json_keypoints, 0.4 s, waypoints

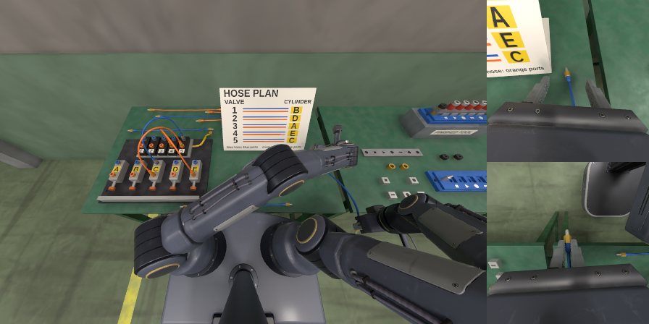R 122 -393 133, 3 1 -100, -9 100 0, 10. L 461 -356 96, 64 -10 -77, -16 -99 0, 66. Base. Head 0 60. Camera 38 -3 714, 50 0 -87, 0 -100 0
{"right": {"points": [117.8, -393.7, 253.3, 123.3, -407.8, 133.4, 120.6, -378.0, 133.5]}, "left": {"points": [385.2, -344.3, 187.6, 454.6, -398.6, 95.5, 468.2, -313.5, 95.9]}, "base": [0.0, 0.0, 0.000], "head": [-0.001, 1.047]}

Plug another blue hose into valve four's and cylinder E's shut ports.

{"right": {"points": [118.0, -393.8, 253.5, 123.1, -403.0, 133.5, 121.3, -383.0, 133.6]}, "left": {"points": [429.9, -338.9, 119.9, 485.2, -389.8, 22.4, 504.7, -338.3, 22.1]}, "base": [0.0, -0.1, 0.000]}
